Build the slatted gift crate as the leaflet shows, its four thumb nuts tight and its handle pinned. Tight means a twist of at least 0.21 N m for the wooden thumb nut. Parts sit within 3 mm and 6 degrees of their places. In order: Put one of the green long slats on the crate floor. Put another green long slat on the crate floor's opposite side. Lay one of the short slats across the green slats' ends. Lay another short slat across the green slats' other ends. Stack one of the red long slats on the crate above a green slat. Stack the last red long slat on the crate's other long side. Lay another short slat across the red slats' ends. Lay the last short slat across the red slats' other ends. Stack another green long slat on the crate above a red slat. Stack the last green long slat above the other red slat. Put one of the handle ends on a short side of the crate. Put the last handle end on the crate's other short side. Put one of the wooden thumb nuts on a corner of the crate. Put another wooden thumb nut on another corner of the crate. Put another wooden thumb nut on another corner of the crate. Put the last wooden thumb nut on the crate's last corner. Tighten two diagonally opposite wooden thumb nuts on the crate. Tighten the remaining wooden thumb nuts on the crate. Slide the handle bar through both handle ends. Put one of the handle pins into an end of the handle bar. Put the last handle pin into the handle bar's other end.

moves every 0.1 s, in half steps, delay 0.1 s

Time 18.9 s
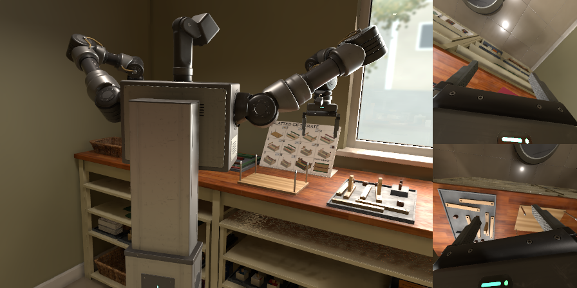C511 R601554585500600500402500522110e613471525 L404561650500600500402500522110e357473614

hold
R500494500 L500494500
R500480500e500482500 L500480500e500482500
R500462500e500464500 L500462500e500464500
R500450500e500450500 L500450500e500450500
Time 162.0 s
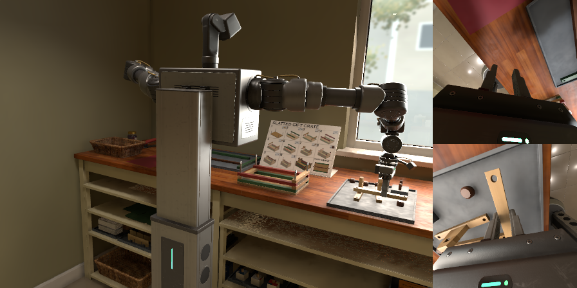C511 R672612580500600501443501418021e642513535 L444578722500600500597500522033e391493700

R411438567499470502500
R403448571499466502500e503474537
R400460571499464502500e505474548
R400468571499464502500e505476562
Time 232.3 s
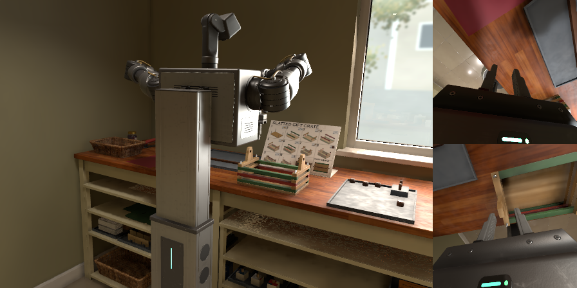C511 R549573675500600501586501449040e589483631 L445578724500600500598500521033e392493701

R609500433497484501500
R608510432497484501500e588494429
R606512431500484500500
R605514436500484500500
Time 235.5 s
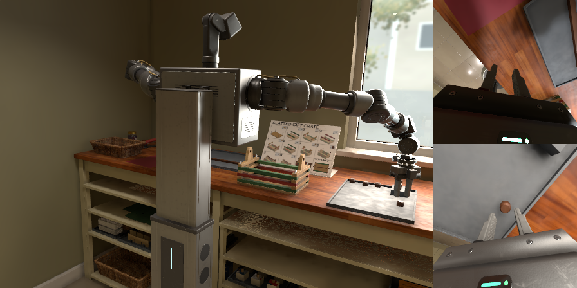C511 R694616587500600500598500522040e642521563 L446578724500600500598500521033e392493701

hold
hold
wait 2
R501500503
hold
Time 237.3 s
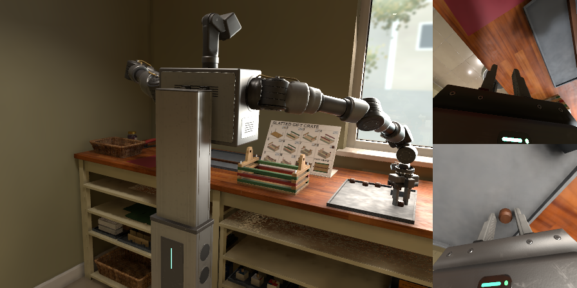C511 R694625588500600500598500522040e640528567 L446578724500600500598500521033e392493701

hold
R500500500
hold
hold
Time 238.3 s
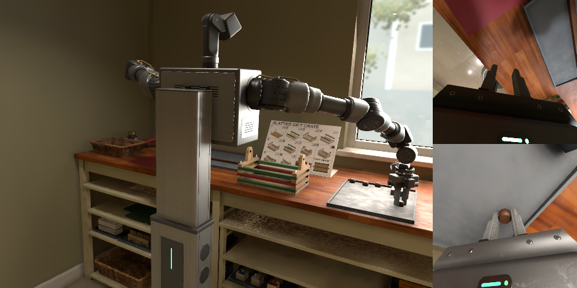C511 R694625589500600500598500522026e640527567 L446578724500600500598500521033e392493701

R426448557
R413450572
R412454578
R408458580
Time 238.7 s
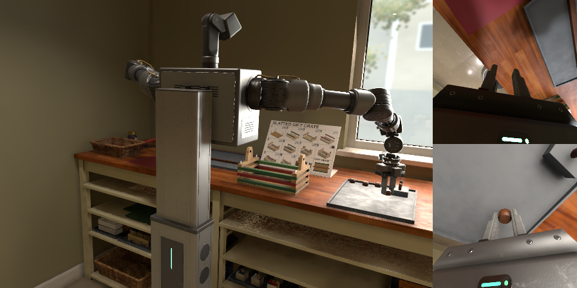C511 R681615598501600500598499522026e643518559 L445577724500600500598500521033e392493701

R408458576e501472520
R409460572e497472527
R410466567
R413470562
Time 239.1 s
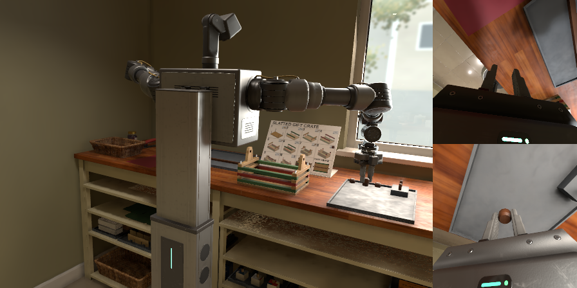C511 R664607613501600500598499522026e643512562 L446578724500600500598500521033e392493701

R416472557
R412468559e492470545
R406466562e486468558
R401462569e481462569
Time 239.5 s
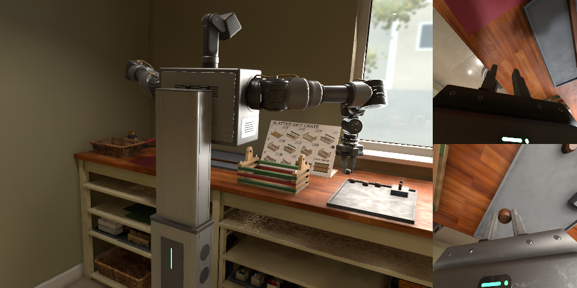C511 R649602624501600500598499522026e641509569 L445578724500600500598500521033e392492701

R402462572e476460573
R405464574e471462577
R409472572
R418480568
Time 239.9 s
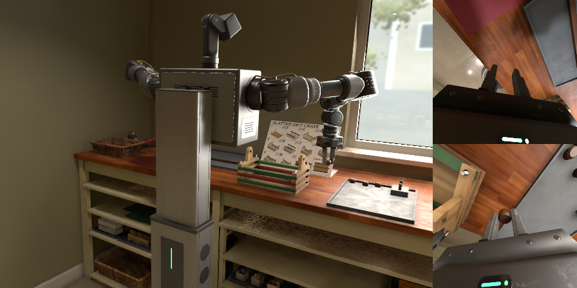C511 R628594639500600500598500522026e637502583 L445578724500600500598500521033e392493701

R432490558e464476568
R458502534
R482510517
R496514502
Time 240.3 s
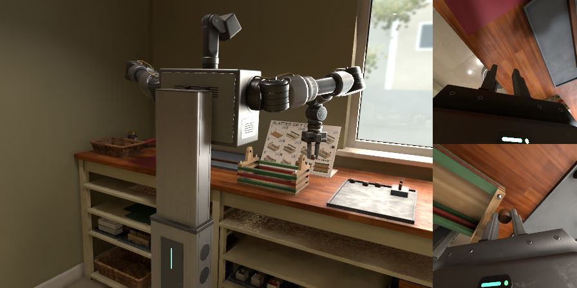C511 R615591650500600500598500522026e630498596 L446578724500600500598500521033e392493701

R498510499
R501506498
hold
hold
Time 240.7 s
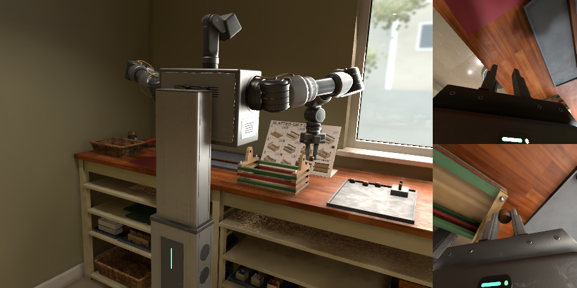C511 R614593650500600500598500522026e630499597 L446578724500600500598500521033e392493701

hold
hold
hold
hold
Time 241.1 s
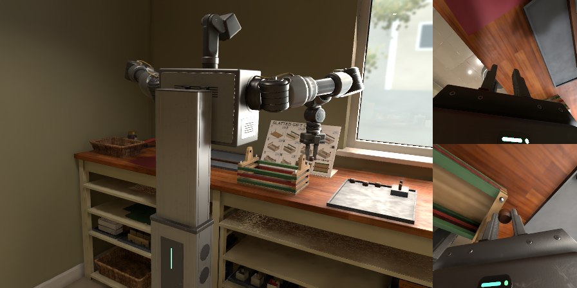C511 R614594650500600500598500522026e630499597 L445578724500600500598500521033e392493701

hold
R494502513
R491504525
R489506534
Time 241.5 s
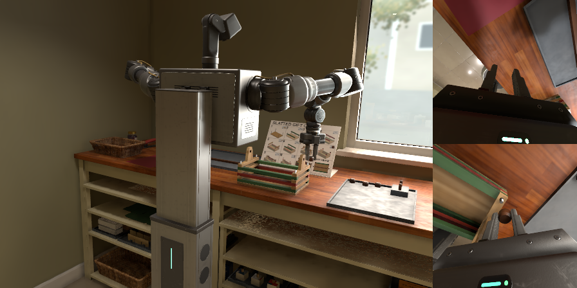C511 R614594651500600500598500522026e630499597 L446578724500600500598500521033e392493701

R492508533
R494510523
R496510509
R500508500
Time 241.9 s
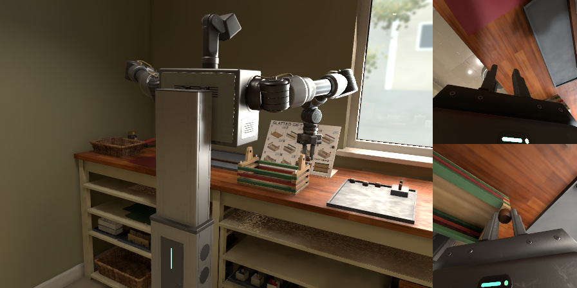C511 R613596657500600500598500522026e627501603 L445578724500600500598500521033e392493701

hold
hold
hold
hold
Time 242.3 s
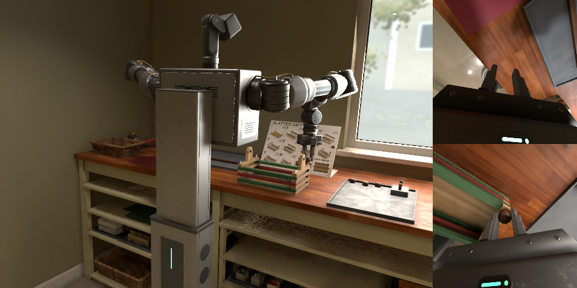C511 R613596657500600500598500522026e626502603 L446578724500600500598500521033e392493701

R499510497
R499518494
R499518494
hold
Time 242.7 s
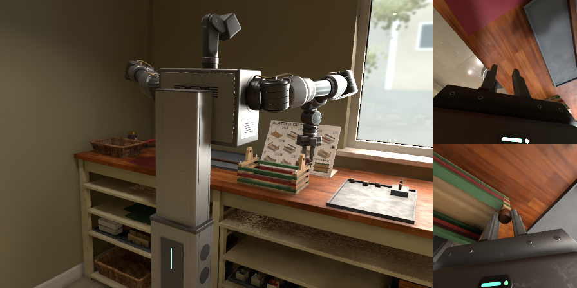C511 R612597657500600500598500522026e627502603 L445578724500600500598500521033e392493701

R501514496499500502500
hold
hold
R501502496
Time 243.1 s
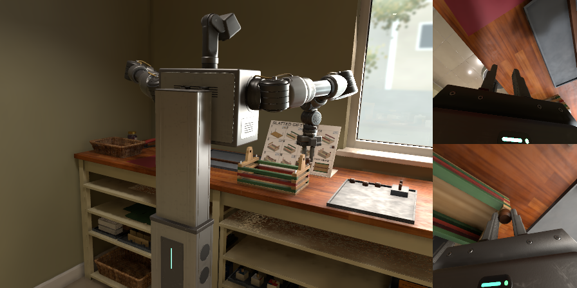C511 R612597657500600501598500522026e627503603 L445578724500600500598500521033e392493701

R501492496
R501490498
hold
hold
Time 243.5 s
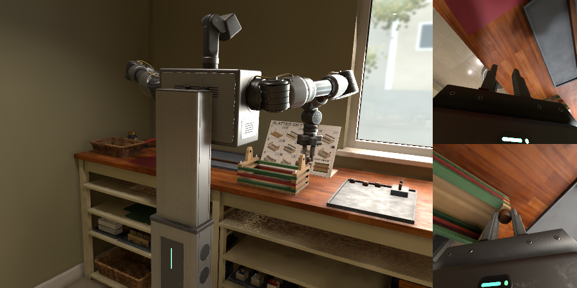C511 R613596656500600500598500522026e627502603 L446578724500600500598500521033e392493701

hold
hold
R503510499
R503520499
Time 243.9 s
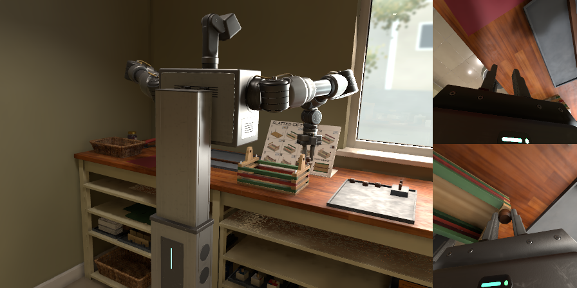C511 R612596657500600500598500522026e627502603 L445578724500600500598500521033e392493701

R503518499
hold
hold
R500504500
R499508502500500500515
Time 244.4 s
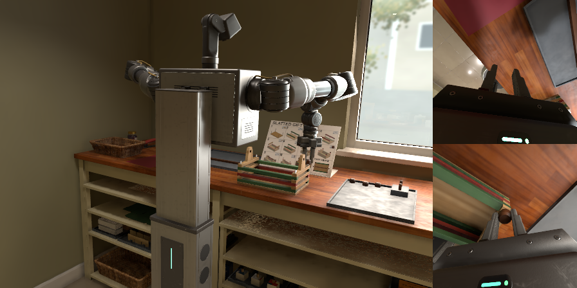C511 R613599656500600500598500522026e627504603 L445578724500600500598500521033e392493701

R499508502500500500510
hold
hold
hold
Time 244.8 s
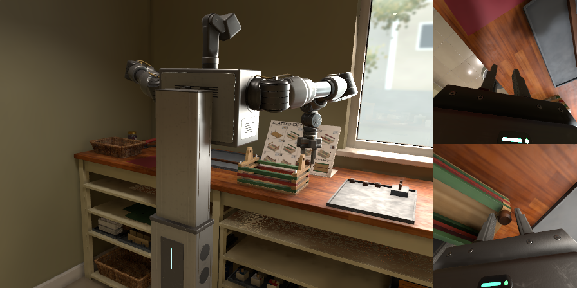C511 R613600657500600500598500522041e627504603 L446578724500600500598500521033e392493701

hold
hold
hold
R500488500
R500476500
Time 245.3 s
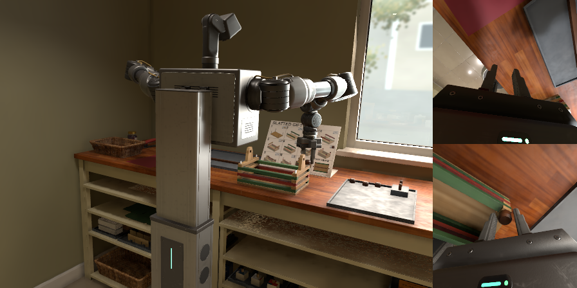C511 R613600657500600500598500522036e627504603 L445578724500600500598500521033e392493701

R500456500
R501448498
R500452500
R499468497
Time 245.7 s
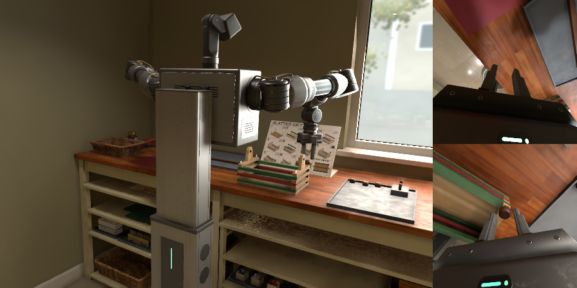C511 R613594657500600500598500522036e627500602 L446578724500600500598500521033e392493701

hold
R500494500
hold
hold
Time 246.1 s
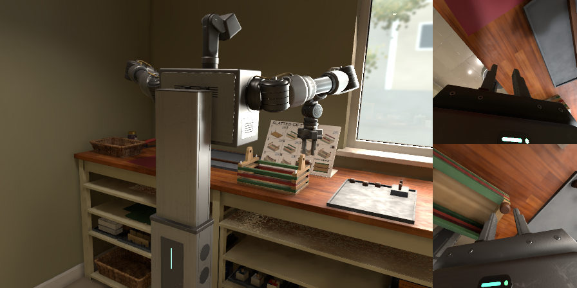C511 R612589656500600500598500522036e627497601 L445578724500600500598500521033e392493701

hold
R500500500
B500500502
B500500512
B500500529
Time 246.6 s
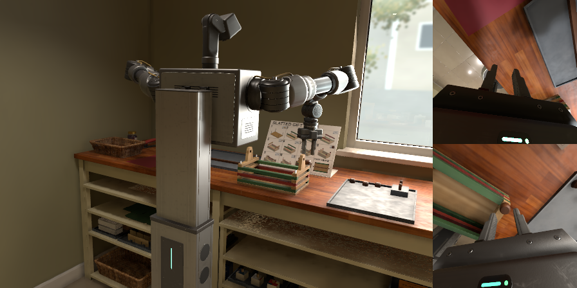C511 R612589657500600500597500522036e627497602 L445578724500600500598500522033e392493700

R496500502 L496500499 B500500545
B500500553
B500500548
B500500533
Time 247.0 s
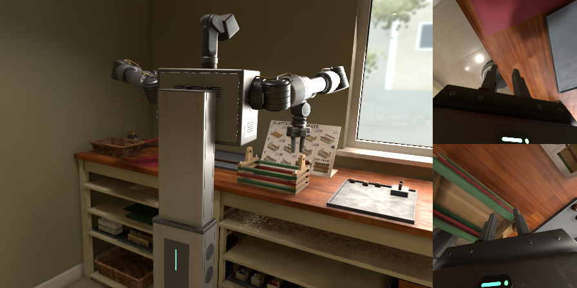C511 R600589673500600500594500535036e622497618 L425578717500600500594500534033e378493689

hold
R510502495 L510496498
hold
R504500498
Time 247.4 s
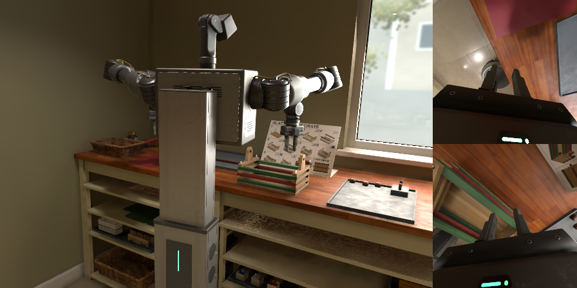C511 R596589677500600500592500538036e619497626 L420577715500600500593500538033e371493683

hold
hold
hold
hold
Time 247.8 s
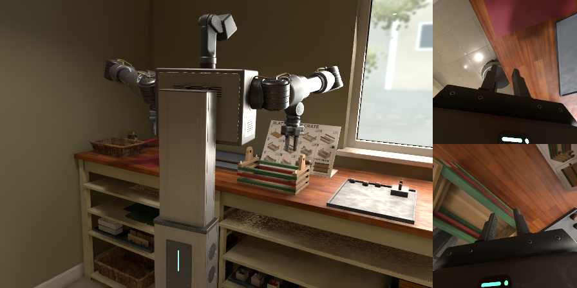C511 R596589677500600500592500538036e620497625 L420578715500600500593500538033e371493683

hold
hold
hold
R516504498501506501497
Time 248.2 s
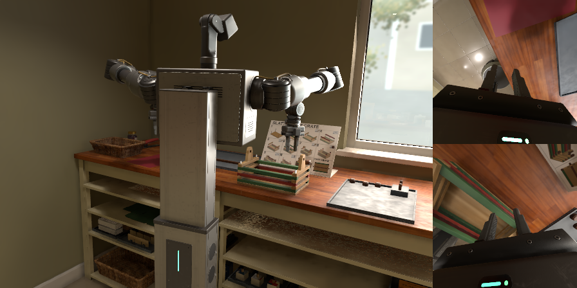C511 R596589677500600500592500538036e619497625 L420577715500600500593500538033e371493683

R539510493503514500507
R575518488504526501500
R600526484507534501500
R617532484509540503500
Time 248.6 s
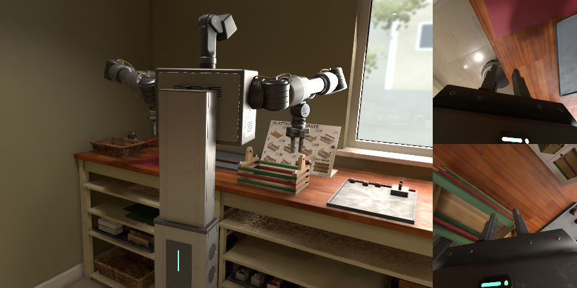C511 R605591676499600502596500527033e623499622 L420578715500600500593500538033e371493683

R620534484510540501500
R621534485510540501500
R621534485510540498500
R618534485510540498500
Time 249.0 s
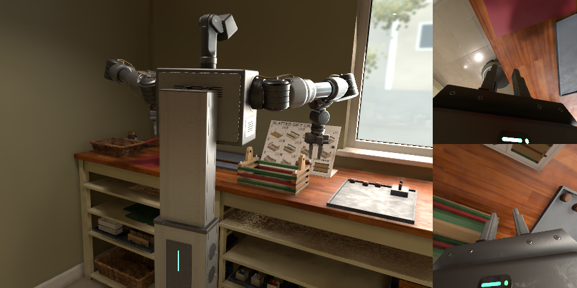C511 R626597673499600507600501504033e631505612 L420577715500600500593500538033e371493683

R617536484508540497500
R617536487508540497500
R619534491508540497500
R614532487508540497500
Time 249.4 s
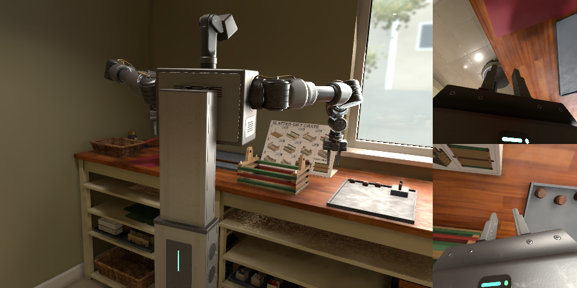C511 R652605670504599513596500474033e635511606 L420577715500600500593500538033e371493683

R608532484510538495500
R596534486508534494500
R579534489507528496500
R547532497503518497500
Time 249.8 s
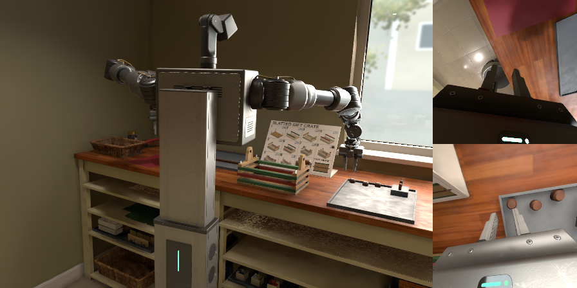C511 R670610667509598517588500453033e634519607 L420578715500600500593500538033e371493683

R518526501
R499516504
hold
hold
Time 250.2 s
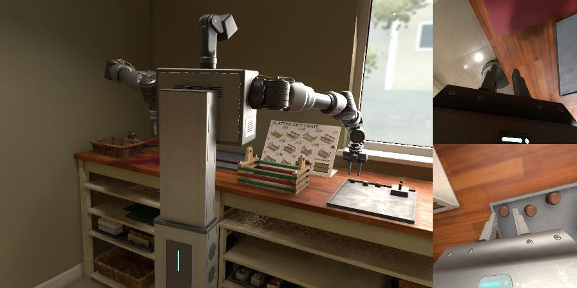C511 R676616667511598517584500446033e631524610 L420578715500600500593500538033e371493683

hold
hold
R497516503
R493530504
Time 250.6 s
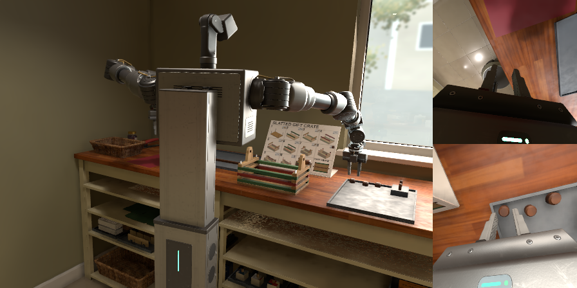C511 R676616667511598517584500446033e631524610 L420577715500600500593500538033e371493683

R494536503
R497530503
R500520500
R499512499
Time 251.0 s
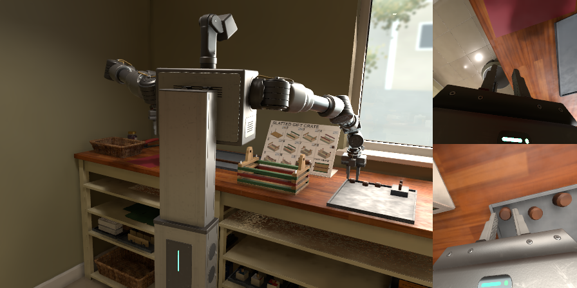C511 R675621668511598517584500446033e629528612 L420578715500600500593500538033e371493683

R505502494
R510502493
R510508493
R506514497
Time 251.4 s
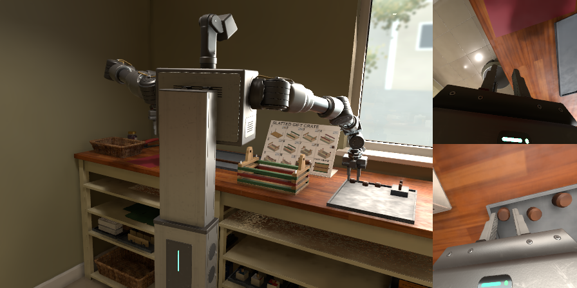C511 R676623667511598517584500446033e629530613 L420577715500600500593500538033e371493683

hold
hold
R500500500501500499500
R500500500501500499467
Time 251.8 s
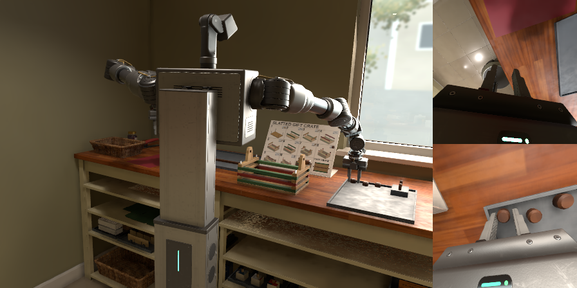C511 R677625667511598517584500447033e628532614 L420578715500600500593500538033e371493683

hold
hold
hold
hold
hold
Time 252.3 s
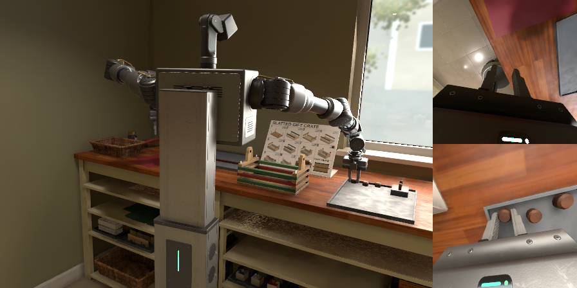C511 R677625667512598518584500447027e628531613 L420578715500600500593500538033e371493683

hold
hold
R500500497
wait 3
R493482502500498500500
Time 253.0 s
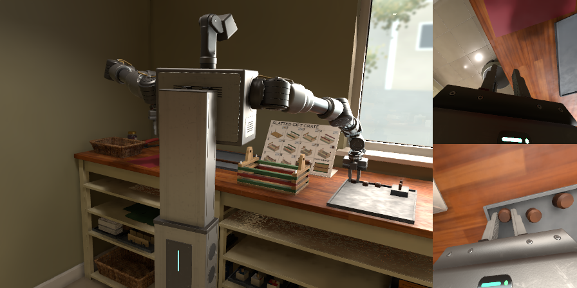C511 R677625666512598518584500446027e629531612 L420578715500600500593500538033e371493683

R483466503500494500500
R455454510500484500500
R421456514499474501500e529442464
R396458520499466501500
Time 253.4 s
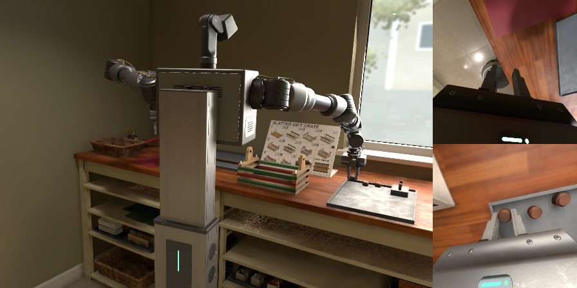C511 R673620667511598518587499450027e632526608 L420578715500600500593500538033e371493683

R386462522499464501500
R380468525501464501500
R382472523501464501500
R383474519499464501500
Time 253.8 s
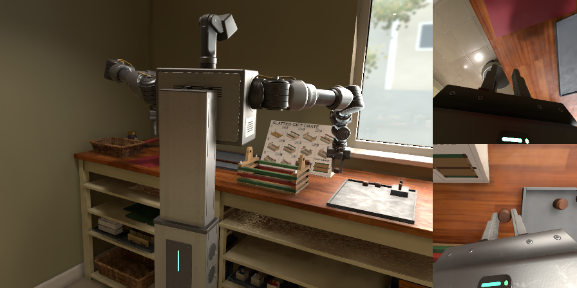C511 R652612671507598520596499471027e636517603 L420578715500600500593500538033e371493683

R385472520499462501500
R386472522499462501500
R386470524500464500500
R387470520499464501500e481474534
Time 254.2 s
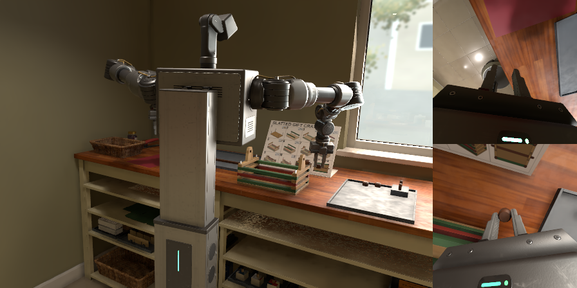C511 R630607675502598521600499496027e635513606 L420577715500600500593500538033e371493683

R383470519499464501500
R383468522500464503500
R382468526500464500500
R382468529500464500500
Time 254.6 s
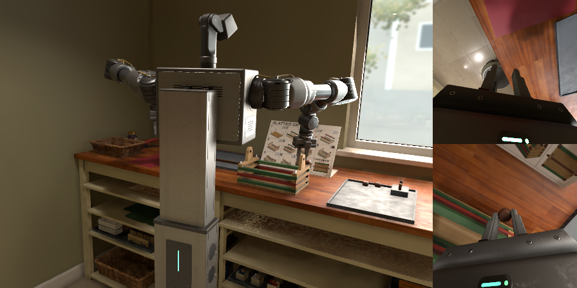C511 R608601679496598520598500520027e631508613 L420578715500600500593500538033e371493683

R382470526500464500500
R383472522499464501500
R386472519500462500500e449474554
R389470519500464500500
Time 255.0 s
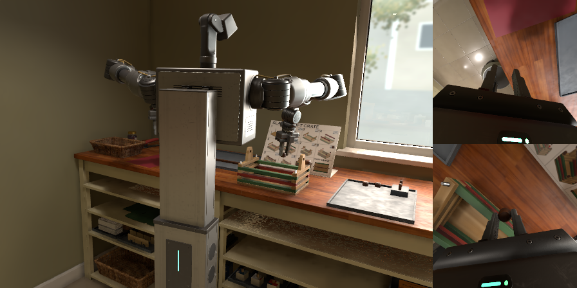C511 R588596684492598519592499540027e622505624 L420578715500600500593500538033e371493683

R392470519500464500500
R400480516499468501500
R418494511499474501500
R452510504
